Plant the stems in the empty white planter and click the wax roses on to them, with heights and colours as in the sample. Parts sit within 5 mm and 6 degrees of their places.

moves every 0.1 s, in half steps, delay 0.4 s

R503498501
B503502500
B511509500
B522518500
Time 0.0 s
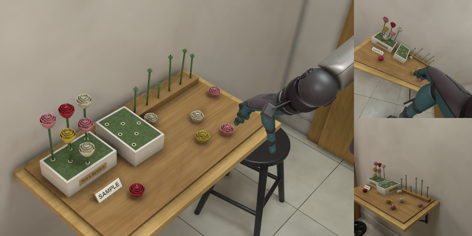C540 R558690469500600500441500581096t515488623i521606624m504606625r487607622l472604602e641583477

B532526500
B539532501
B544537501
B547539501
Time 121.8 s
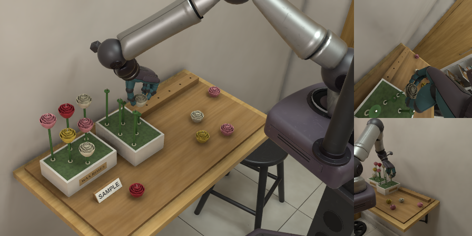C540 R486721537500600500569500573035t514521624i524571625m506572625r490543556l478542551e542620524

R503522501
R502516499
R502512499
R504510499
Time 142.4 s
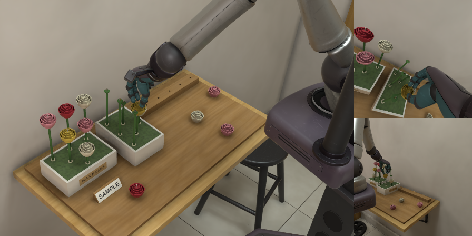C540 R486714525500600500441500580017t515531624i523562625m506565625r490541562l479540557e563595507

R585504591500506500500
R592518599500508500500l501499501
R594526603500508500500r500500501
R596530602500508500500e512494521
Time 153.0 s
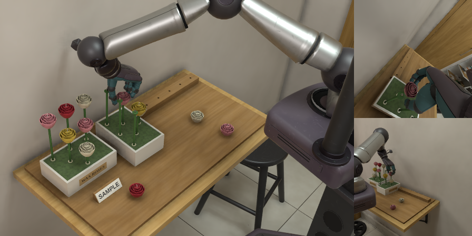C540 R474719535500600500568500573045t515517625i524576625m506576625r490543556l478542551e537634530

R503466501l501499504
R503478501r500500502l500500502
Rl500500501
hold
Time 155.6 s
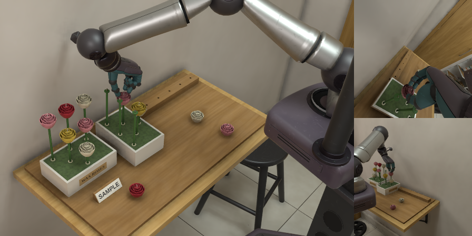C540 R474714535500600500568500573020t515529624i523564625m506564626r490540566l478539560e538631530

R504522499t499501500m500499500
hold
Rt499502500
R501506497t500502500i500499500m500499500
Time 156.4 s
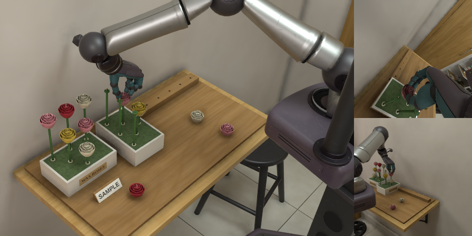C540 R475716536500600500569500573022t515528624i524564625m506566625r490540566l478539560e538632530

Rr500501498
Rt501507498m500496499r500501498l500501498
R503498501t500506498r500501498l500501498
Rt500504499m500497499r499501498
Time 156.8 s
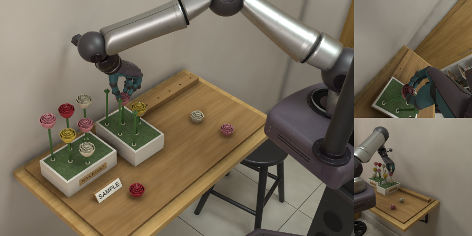C540 R474716535500600500569500573020t515529624i524563625m507566625r490540564l479539557e538633531

Rt500502500i499499500
Rt500501500m500498500r500500501l500500501
R506498500m500499500
R508498499t500501500r500500502l501499502
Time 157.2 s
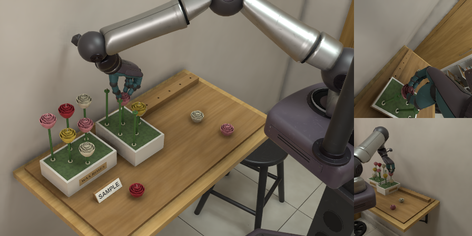C540 R475715535500600500568500573018t515531624i524563625m507565625r490541560l479540554e538632531

R508494499r500500502l501499502
R506490500i501500500
R504486500r500500502l500500502
R504482500i500501500
R504472500t500496500i500505500m500504500
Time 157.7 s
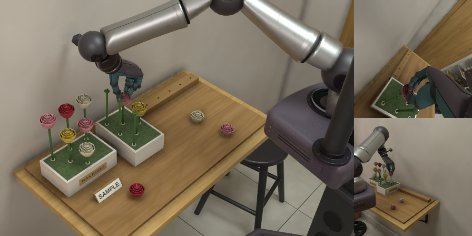C540 R475715535500600500568500573019t515530624i523563625m507564625r490541562l479540556e539632531

R510462503500498500500t500490500i500510500m500510500r500499501l500500501
R533466513500492500500t500486500i500513500m500513500r500500502l500500502
R561480525500482500500i500510500r500500502
R590502538500472500500r500500501e565426552
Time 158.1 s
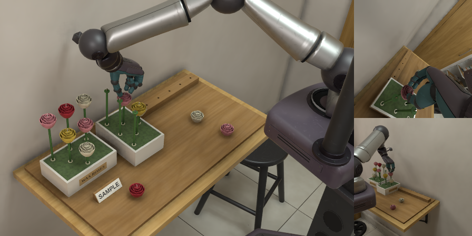C540 R475713535500600500568500573018t515531624i524563625m507564625r490541564l479539558e539631531

R608518546501462502500e576424556
R615532548500456500500e579430555
R614540546500454500500e576438546
R611546543500452500500e570446537
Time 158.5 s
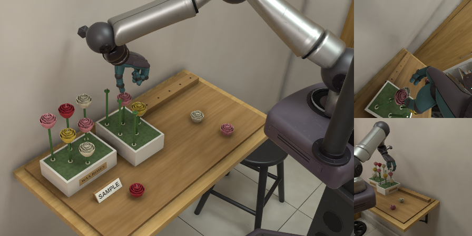C540 R480709538500600500564500577045t515517624i524577625m507577625r490541566l478539560e543625533

R607548542500452500500e566454532
R605550543500452500500e561462530
R605552543500452500500e558468527
R605558543500452500500e551476525
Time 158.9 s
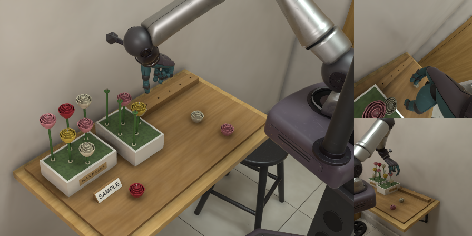C540 R497714545500600500545500589046t515516624i524578625m507578625r490541566l478539560e555613542

R605564543500452500500e542484526
R604572541499454498500e531498531
R599578539499460498500e518514536
R575576527499470498500
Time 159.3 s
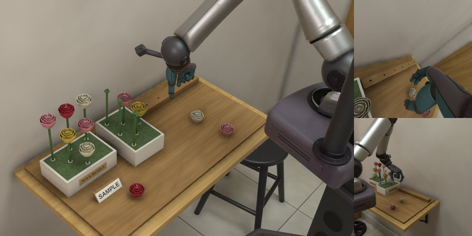C540 R513722553499600500520500598046t515516624i524578625m507578625r490540566l478539560e565606547

R546566514500480500500
R523544504
hold
hold
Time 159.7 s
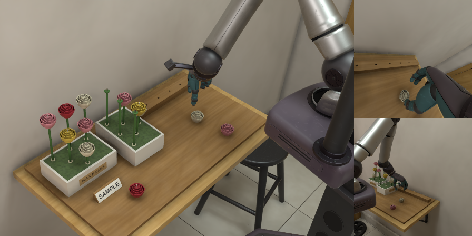C540 R529734560500600500495500600046t515516624i524578625m507578625r490540566l478539560e571605551

hold
hold
hold
hold
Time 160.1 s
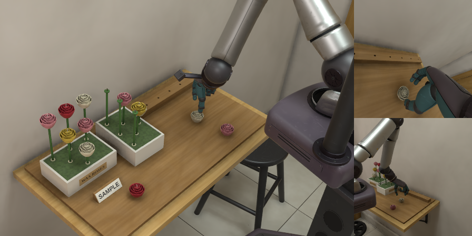C540 R533741561500600500489500599046t515516624i524578625m507578625r490540566l478539560e569610555

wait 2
R501512502
R501526504
R501546504
R503558501
R503558501
R502548499
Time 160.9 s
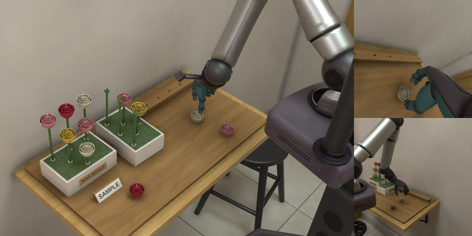C540 R533742561500600500489500599046t515516624i524578625m507578625r490540566l478539560e569610555

R502532499
hold
hold
hold
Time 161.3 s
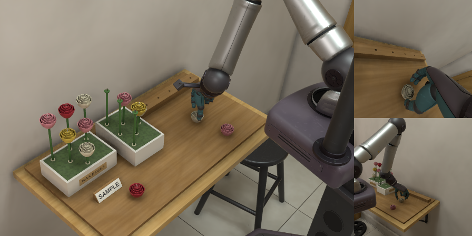C540 R533751561500600500489500599046t515516624i524578625m507578625r490540566l478539560e564617558

hold
Rt500506500i500495500m500495500
hold
Ri500495500m500495500
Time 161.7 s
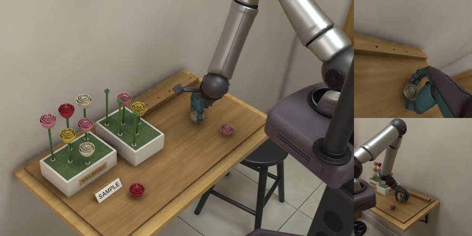C540 R533754561500600500489500599046t515516624i524578625m507578625r490540566l478539560e562621559

Rt500499500i500495500m499500500
Rt500499500i500495500m500501500
Rt501504500i500499500m500498500
Rt501512498i499499499m500495499r500500498l501500498
Rt501513498i499498499m500495499r500500497
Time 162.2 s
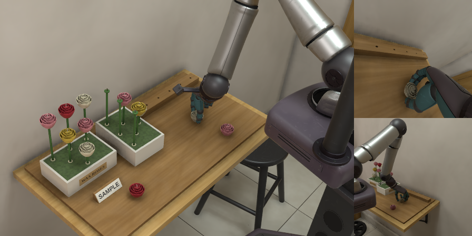C540 R533754561500600500489500599038t515520624i524573625m507573625r490540566l478539560e562621559

R504496499t501508498r500500497l501500497
R502478499t501508498i500495499r500500497
R497456497500496500500t500509498r500500497l500500497
R474428489500488500500t500510498i499494499m500494498r500500497
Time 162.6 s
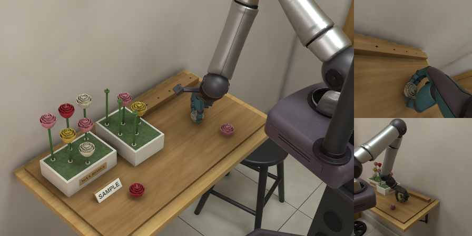C540 R533754561500600500489500599036t515521624i524572625m506573625r490540565l479539559e562621559

R448410477500476500500r500500497l500500498
R423398468500466500500r500500497l500501498
R408396463500458500500t501511498l500501498
R400400459500454500500r500501498l500501498e534442461
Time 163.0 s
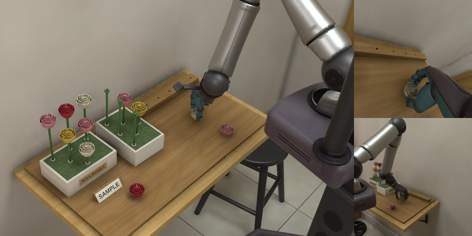C540 R532750561500600500488500599035t515522624i524572625m506573625r490540561l479539555e563619558

R398404458498452501500l500501498
R398408458498450501500t501512498r499501499
R398410458501448502500r499501499l500501499
R398414458501446502500m500494499r499501499
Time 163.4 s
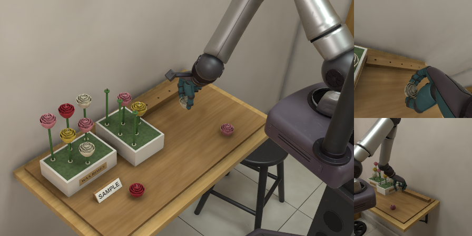C540 R520735556500600500470500595035t515521624i524572625m506572625r491540558l479540553e568607551

R397416456501446502500t501513498i500494499r500502499
R395416457500448500500m500493498e508494499
R393418456500448500500e501504508
R388418455501450502500i499493499e491516516
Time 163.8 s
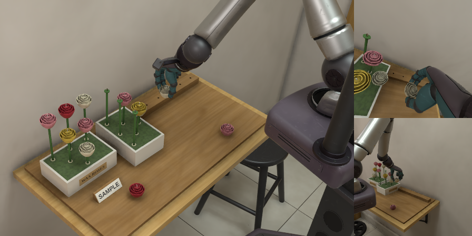C540 R504721550500600500445500584035t515522624i524572625m506572625r490542556l478542551e573600546

R386422454499450503500
R385428452499456503500
R390442455500462500500
R415470464500472500500
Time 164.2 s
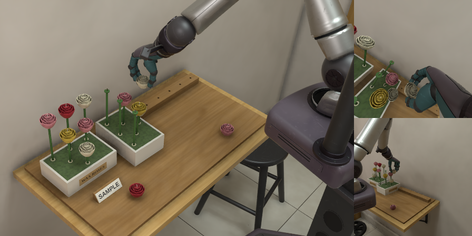C540 R486708543501600500424500565035t515522624i524571625m507572625r490543556l478542551e575599545

R446496476501482502500
R473508487
R490506495501496502500
hold
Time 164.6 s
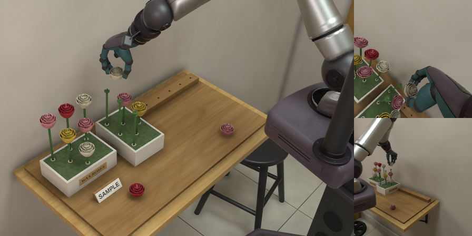C540 R468697536500600500411500545035t515522624i524571625m507572625r490543556l478542551e570603548

Rt502514497
hold
hold
hold
